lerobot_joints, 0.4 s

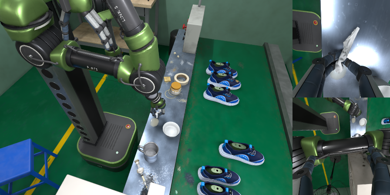R joints -1 77 130 -1 113 0, 262 -217 1399, 0 0 -100, 100 0 0, 126, tips 0 -75 146, 12 74 147, -12 74 147. L joints -36 -1 101 -24 -67 -141, 453 1 767, 0 0 -100, 100 1 0, 0, tips 0 5 146, 12 -5 147, -12 -5 147. Torso joints 606. Camera 573 -612 1680, -19 61 -77, 96 29 -1
{"right_j1.pos": -0.9, "right_j2.pos": 77.2, "right_j3.pos": 130.2, "right_j4.pos": -0.7, "right_j5.pos": 112.6, "right_j6.pos": 0.5, "right_grip.pos": 100, "right_thumb_x.pos": 0.0, "right_thumb_y.pos": -74.8, "right_thumb_z.pos": 145.6, "right_index_x.pos": 11.5, "right_index_y.pos": 73.6, "right_index_z.pos": 146.7, "right_middle_x.pos": -11.5, "right_middle_y.pos": 73.6, "right_middle_z.pos": 146.7, "left_j1.pos": -36.0, "left_j2.pos": -1.5, "left_j3.pos": 101.0, "left_j4.pos": -24.3, "left_j5.pos": -67.2, "left_j6.pos": -140.6, "left_grip.pos": 0, "left_thumb_x.pos": 0.0, "left_thumb_y.pos": 4.6, "left_thumb_z.pos": 146.0, "left_index_x.pos": 11.5, "left_index_y.pos": -4.9, "left_index_z.pos": 147.4, "left_middle_x.pos": -11.5, "left_middle_y.pos": -4.8, "left_middle_z.pos": 147.4, "t1.pos": 605.7}

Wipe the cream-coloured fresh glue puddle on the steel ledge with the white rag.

{"right_j1.pos": -0.9, "right_j2.pos": 77.2, "right_j3.pos": 130.2, "right_j4.pos": -0.7, "right_j5.pos": 112.6, "right_j6.pos": 0.5, "right_grip.pos": 100, "right_thumb_x.pos": 0.0, "right_thumb_y.pos": -74.8, "right_thumb_z.pos": 145.6, "right_index_x.pos": 11.5, "right_index_y.pos": 73.6, "right_index_z.pos": 146.8, "right_middle_x.pos": -11.5, "right_middle_y.pos": 73.6, "right_middle_z.pos": 146.8, "left_j1.pos": -31.4, "left_j2.pos": -4.0, "left_j3.pos": 103.3, "left_j4.pos": -21.8, "left_j5.pos": -65.4, "left_j6.pos": -145.1, "left_grip.pos": 0, "left_thumb_x.pos": 0.0, "left_thumb_y.pos": -20.2, "left_thumb_z.pos": 131.2, "left_index_x.pos": 11.5, "left_index_y.pos": 15.3, "left_index_z.pos": 136.6, "left_middle_x.pos": -11.5, "left_middle_y.pos": 15.4, "left_middle_z.pos": 136.5, "t1.pos": 605.5}
